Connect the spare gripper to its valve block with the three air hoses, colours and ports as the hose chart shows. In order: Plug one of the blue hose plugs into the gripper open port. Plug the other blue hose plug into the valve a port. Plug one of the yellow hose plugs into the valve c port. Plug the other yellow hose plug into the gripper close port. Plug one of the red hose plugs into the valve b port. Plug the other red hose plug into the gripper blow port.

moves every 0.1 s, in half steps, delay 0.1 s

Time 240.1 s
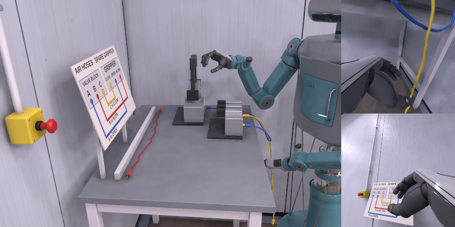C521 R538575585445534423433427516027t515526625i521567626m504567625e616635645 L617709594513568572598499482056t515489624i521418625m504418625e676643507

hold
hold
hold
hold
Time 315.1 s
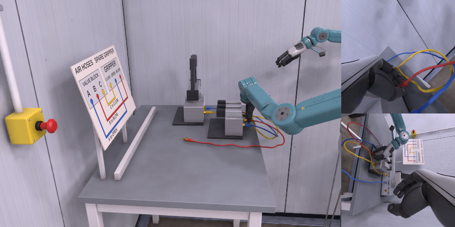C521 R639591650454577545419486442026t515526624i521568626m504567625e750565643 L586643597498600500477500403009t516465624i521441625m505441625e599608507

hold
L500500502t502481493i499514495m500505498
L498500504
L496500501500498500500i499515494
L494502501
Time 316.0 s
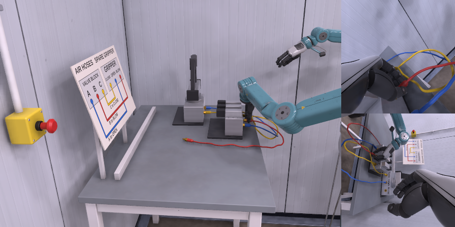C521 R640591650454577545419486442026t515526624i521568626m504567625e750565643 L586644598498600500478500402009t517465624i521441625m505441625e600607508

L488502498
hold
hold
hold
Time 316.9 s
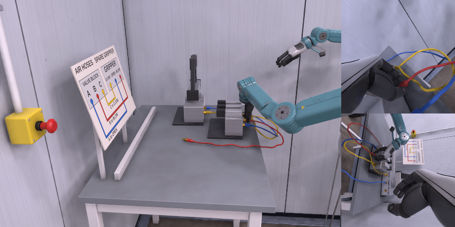C521 R639591650454577545419486442026t515526624i521568626m504567625e750565643 L585643598498600500478500402011t517466624i521440625m505441625e599607508

L517504496499492496500i500498500m500498500
L523504495499494496500t500501500i500499500
L517502496500496498500
L506500497500498500500
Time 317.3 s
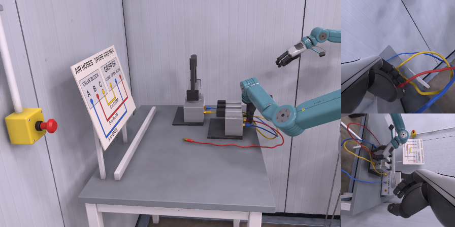C521 R639591651454577545419486442026t515526624i521568626m504567625e750565643 L589644597500600500483500402015t516468624i521438625m505438625e600609507

hold
Lt499498500i500503500m499500500
Lt499495500i500505500
Li500505500
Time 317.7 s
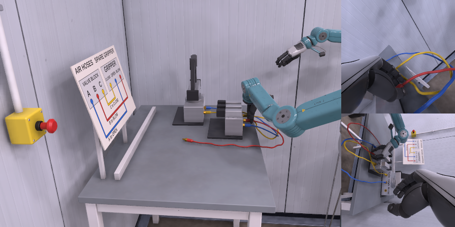C521 R639591651454577545419486442026t515526624i521568626m504567625e750565643 L589644597500600500483500401014t516467624i521439625m504438625e600610506

Lt499496500i500505500
Lt500501500i500506500
Li500507500
Li500508499
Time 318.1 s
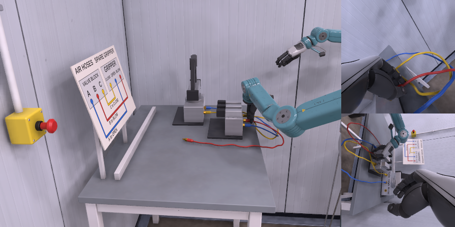C521 R639591650454577545419486442026t515526624i521568626m504567625e750565643 L589644597500600500483500401010t515466625i522444626m504438625e600610506

Lt500491498i499506497m500503499
Lt501482495i498510495m500506498
Lt501480494i498511495
L500500502i499512495
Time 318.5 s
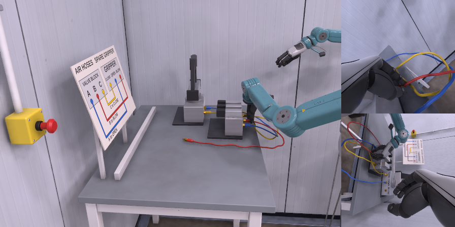C521 R639591650454577545419486442026t515526624i521568626m504567625e750565643 L589644597500600500483500401006t515464624i521446626m504440625e600610506

Lt502479492i499515494m501506498
Lt502475490i499518492m501507497
L494500499t502474489i498519492m501508497
L492498499t503470486i497521490m500509496
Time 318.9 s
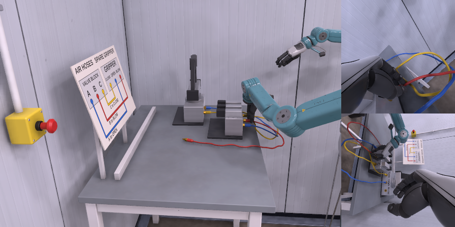C521 R639591650454577545419486442026t515526624i521568626m504567625e750565643 L589644597500600500483500401005t517463625i524446626m504441625e600609506

L494498497t500473489i494517492m500508497
L496500499500498502500t501472487i495519491
L494500499t501468485i494521490m500510496
Lt499474489i493516493m500507497
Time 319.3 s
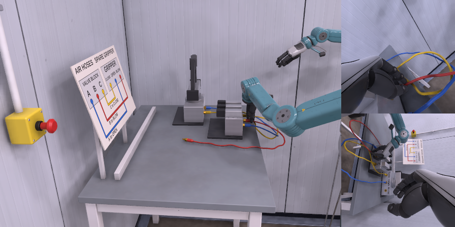C521 R639591650454577545419486442026t515526624i521568626m504567625e750565643 L588644597500600500484500401005t518463625i524447626m504441625e600609506

L494500499i497518492
Lt502471487i497520490m501509496
Lt502468485i496522489m501510495
Lt502465483i495524488m501511495
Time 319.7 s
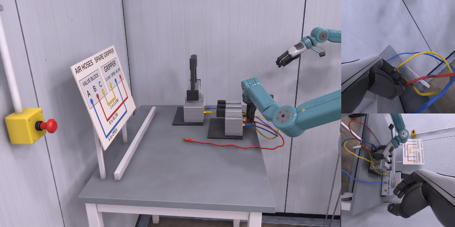C521 R639591650454577545419486442026t515526624i521568626m504567625e750565643 L589644597500600500484500401005t517463625i523446626m504441625e600609506

Lt503464482i496526487m500512495
hold
L494502501t504464481
L496502503t504463481m501512494
hold
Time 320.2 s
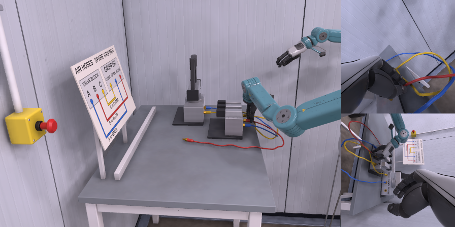C521 R639591650454577545419486442026t515526624i521568626m504567625e750565643 L589644597500600500484500401004t516463625i522447626m503441625e600609506

hold
L494500503
hold
hold
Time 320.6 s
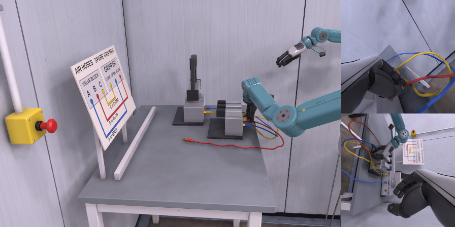C521 R639591650454577545419486442026t515526624i521568626m504567625e750565643 L589644597500600500484500401004t516463625i522446626m503441625e600609506

hold
L490502501
L484502500
L480502501
L476502501
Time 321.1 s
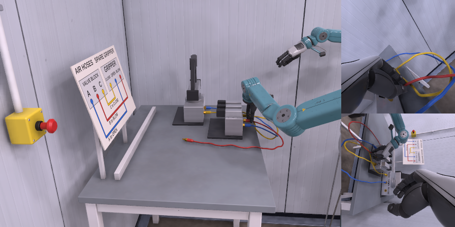C521 R640591650454577545419486442026t515526624i521568626m504567625e750565643 L589644597500600500484500401004t517463625i522446626m503442625e600609507

L474500501501498504500
L470500500i496527486
hold
L470502498
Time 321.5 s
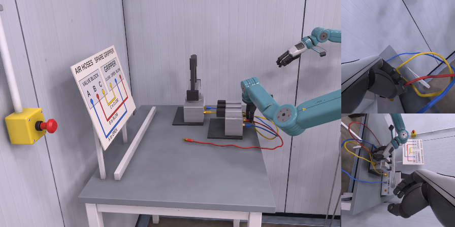C521 R640591650454576545419486442026t515526624i521568626m504567625e750565643 L588644597500600500484500401004t518463625i523446626m503442625e600609507

hold
hold
L478502499
L484502500500498502500
L492502499
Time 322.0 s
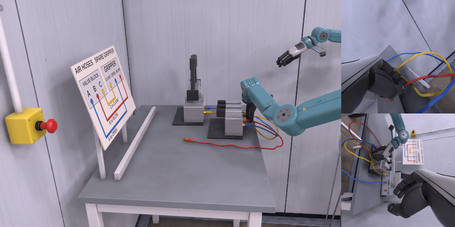C521 R640591650454576545420486442026t515526624i521568626m504567625e750565643 L588644597500600500484500401004t518463625i523446627m503442625e600609507

L498504500500500502500
L498504500
L496504501
hold
hold
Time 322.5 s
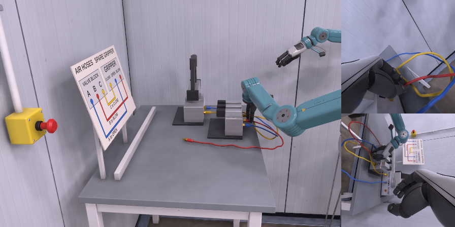C521 R639591650454577545420486442026t515526624i521568626m504567625e750565643 L589644597500600500484500401004t517463625i522446626m503442625e600609507

hold
L490506501
L484506500
L478506499500498502500
L472506500
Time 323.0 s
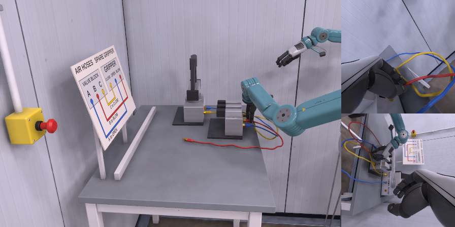C521 R640591650454576545419486442026t515526624i521568626m504567625e750565643 L588644597500600500483500401004t517463625i522446626m503442625e600609507

L470506500
L466506500
L466506500
L464506499
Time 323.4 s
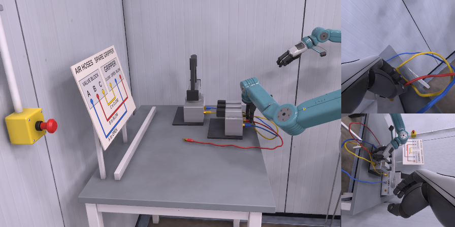C521 R640591650454576545420486442026t515526624i521568626m504567625e750565643 L588644598501600500483500401004t518463625i523446627m503442625e600608507

L464506497501496506500
hold
L466506498
hold
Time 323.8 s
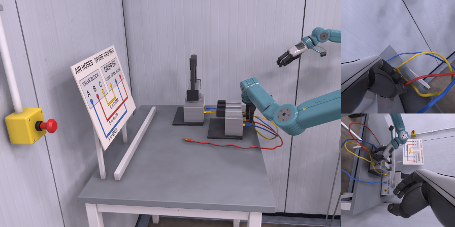C521 R640591650454576545420486442026t515526624i521568626m504567625e750565643 L588644598500600500483500401004t519462625i523445627m503442625e600609507

hold
L474504499499498504500
L484502498t501464482i495527487
L494500497500498502500t500474488i497519491m501508497
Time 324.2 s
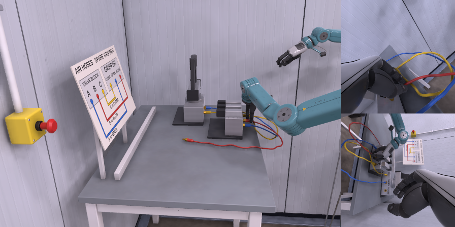C521 R640591650454576545420486442026t515526624i521568626m504567625e750565643 L588644598500600500483500401004t519462625i523445627m503442625e600609507

L502500496500500500500t497493496i498501498m501500499
L502502496t497507499i500493498m501495500
Lt499509500i502488500m501494500
L500504500t498510501i502490499m500495501
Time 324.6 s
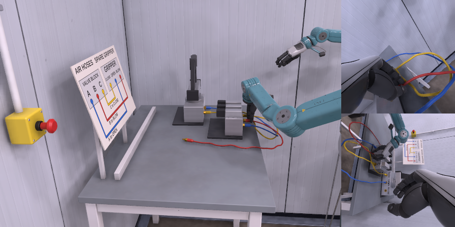C521 R639591650454577545420486442026t515526624i521568626m504567625e750565643 L589644597500600500483500401009t516464623i521442625m504438625e600610506

L502506500t499506501i501495500
Lt500501500i501500500m500499500
Li500501500m500501500
hold
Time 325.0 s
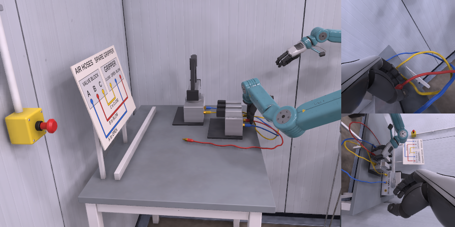C521 R639591650454577545419486442026t515526624i521568626m504567625e750565643 L589645597500600500483500401021t515471624i521435625m504435625e600610506

Li499501500
hold
L500500500i500501500
hold
Lt500496500i500505500m500505500
Li500505500
Lt500496500i500505500m500506500
Lt500496500i500506500m500506500
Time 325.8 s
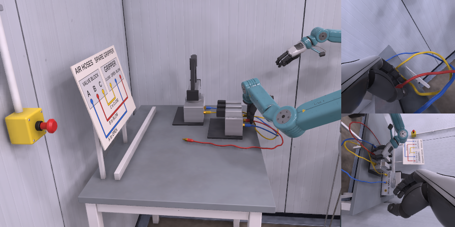C521 R639591650454577545419486442026t515526624i521568626m504567625e750565643 L589645597500600500483500401013t515468624i521440626m504440626e600610506

Lt500496500i500505500m500500499
Lt500501500i500506500
Li500506500m500499499
Li500506500
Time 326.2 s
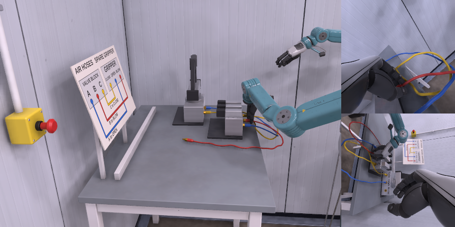C521 R639591650454577545419486442026t515526624i521568626m504567625e750565643 L589645597500600500483500401010t515467625i521445626m504440625e600610506

Li500507498
Lt500493498i500507497m500502499
Lt502480493i499513494m500506497
Lt503467487i498519490m501510496
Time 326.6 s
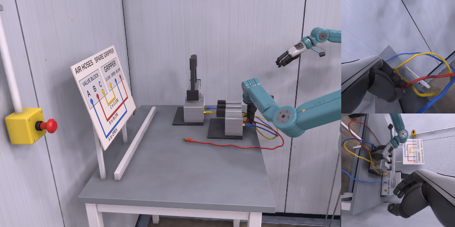C521 R639591651454577545419486442026t515526624i521568626m504567625e750565643 L589644597500600500483500401008t515469624i521450625m504441625e600610506

Lt504463483i497522488m501510496
Lt504463483m501509496
Lt504468485i497523488m500509496
L498500500t503474490i498519491m500507497
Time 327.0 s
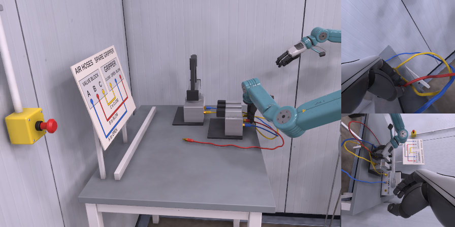C521 R639591650454577545419486442026t515526624i521568626m504567625e750565643 L589644597500600500483500401004t516465624i521449626m505443624e600610506

L496498499t503471488i497521490m500509497
L492498499t503468485i497524488m500510496
L490498499t504465483i496526487m500512495
Lt504464482i496527486
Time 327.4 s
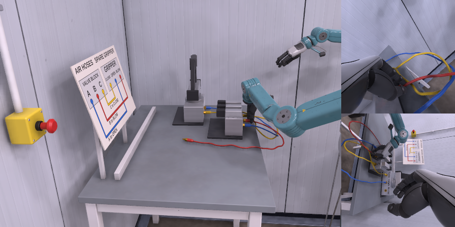C521 R639591650454577545419486442026t515526624i521568626m504567625e750565643 L589644597500600500483500401004t516465624i522448626m504442625e600610506

L492500499500498502500
Lm501513494
hold
L490500499
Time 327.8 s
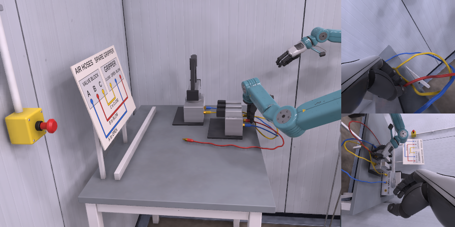C521 R639591651454577545419486442026t515526624i521568626m504567625e750565643 L589644597500600500483500401004t516465624i522449626m504443625e600610506

L486500500
L482498500
L476498501500498502500
L472498500
L470500500
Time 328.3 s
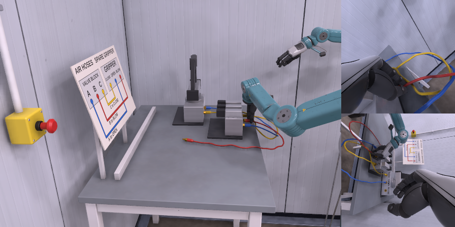C521 R640591650454576545419486442026t515526624i521568626m504567625e750565643 L589644597500600500483500401004t516465624i522449626m505443625e600609507

L470500498
L470500498501496504500
L468500498
hold
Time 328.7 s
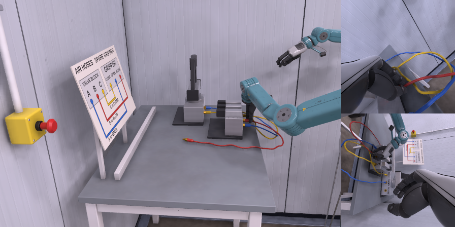C521 R640591650454576545420486442026t515526624i521568626m504567625e750565643 L587644597500600500484500401004t516465624i522449626m505442625e600609507

hold
hold
hold
hold
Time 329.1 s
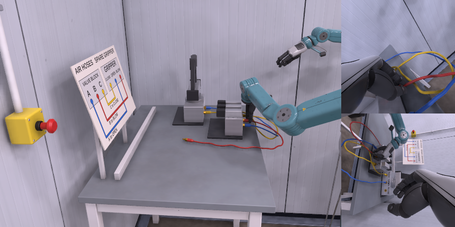C521 R640591650454576545420486442026t515526624i521568626m504567625e750565643 L587644597500600500484500401004t516465624i522449626m505442625e600609507

L482502498500500502500
L490500497500502500500
L500500498
L510500497
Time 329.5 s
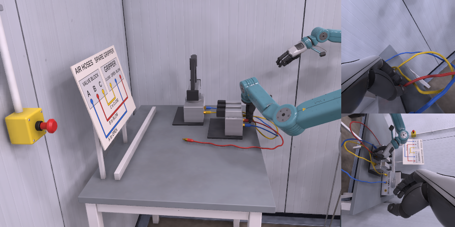C521 R640591651454577545420486442026t515526624i521568626m504567625e750565643 L587644597500600500483500401004t516465624i522449626m505442625e600609507

L510500497
Lt504465483m500513494
L506500499t503474489i498518491m500508495
L504500501t501491497i500499499m500500499
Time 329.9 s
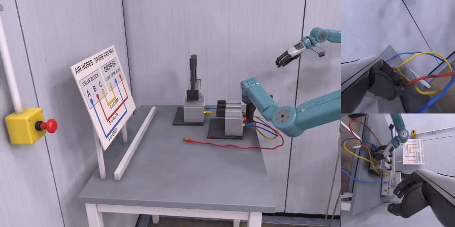C521 R639591651454577545420486442026t515526624i521568626m504567625e750565643 L588644597499600500483500401004t515465624i521449626m504442625e600609506

Lt500504500i500494499m501494500
L504500501t500507500i500487500m500494500
Lt500508501i500488499m500495500
hold
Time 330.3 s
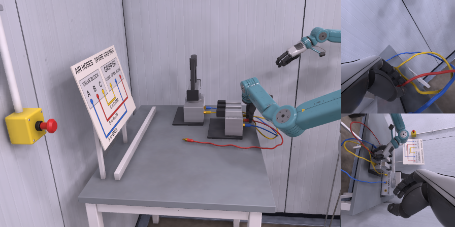C521 R639591650454577545419486442026t515526624i521568626m504567625e750565643 L588644597500600500483500401012t515467624i521442625m504438625e600609506

Lt500502500i500498499m500499500
Li500501500m500501500
Lt500499500m500501500
hold
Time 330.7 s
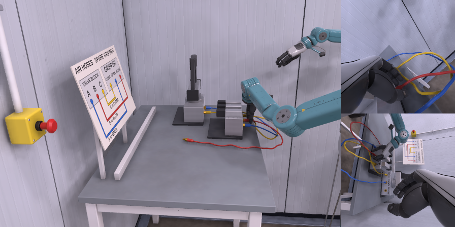C521 R639591650454577545419486442026t515526624i521568626m504567625e750565643 L588644597500600500483500401022t515471624i521435625m504435625e600609506

hold
hold
hold
hold
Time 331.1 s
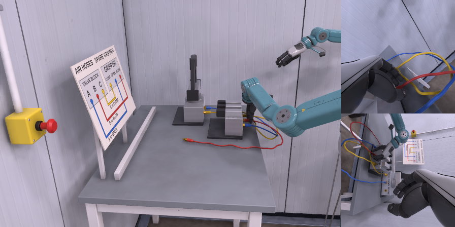C521 R639591650454577545419486442026t515526624i521568626m504567625e750565643 L588644597500600500483500401020t515471624i521435625m504436625e600609506

hold
hold
hold
R490504497496502499500 L502492498t500502500i500498500m500498500
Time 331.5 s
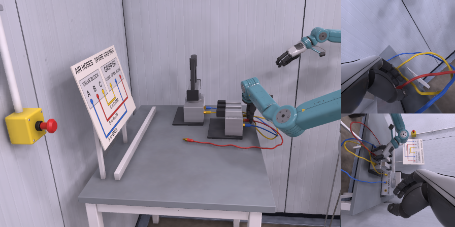C521 R639591650454577545419486442026t515526624i521568626m504567625e750565643 L588644597500600500483500401020t515471624i521435625m504436625e600609506

R476508495492504497500 L506480497t500503500i500497500m500497500
R455516490486508496500 L512462498
R435524486479510493500 L519444496500500502500
R416532481473514490500 L523428491501500510500
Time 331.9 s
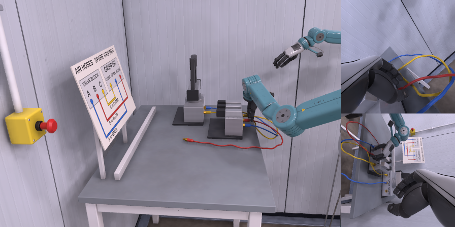C521 R635593649457580542418484446026t515526624i521568626m504567625e745567646 L590640597500600500483500401025t515473625i521433625m504433625e600609506

R404538478469518490500 L524420485502498518500
R408536478471516492500 L521418478504498529500
R422530480475514493500 L518420472507498539500
R447520487483510494500 L516422468506498545500
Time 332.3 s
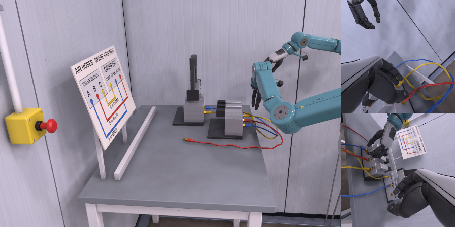C521 R617601645467590529411480458026t515526624i521568626m504567625e723576652 L594624594487599502484500401026t515474625i521432625m504433625e596605505

R467512492490506497500 L514424468506498547500
L512432471506498545500
R496502499 L509446475505498539500
R500500500 L507462481503500527500
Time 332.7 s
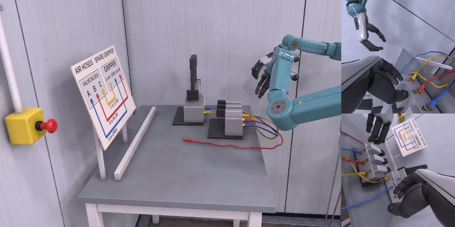C521 R609604642471593522409480465026t515526624i521568626m504567625e713579652 L596608588455589507486500401026t515474625i521432625m504433625e592600502

L506476489502500516500
L502490496
L500496500
hold
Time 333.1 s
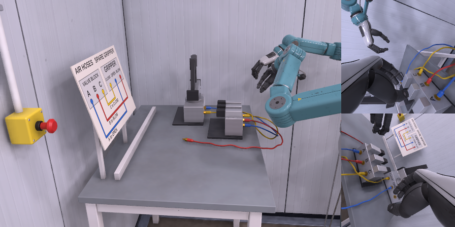C521 R609604642470593522409480465026t515526624i521568626m504567625e714579652 L596602585443582508486500401026t515474625i521432625m504433625e591597502

hold
hold
B502499506
B504498516
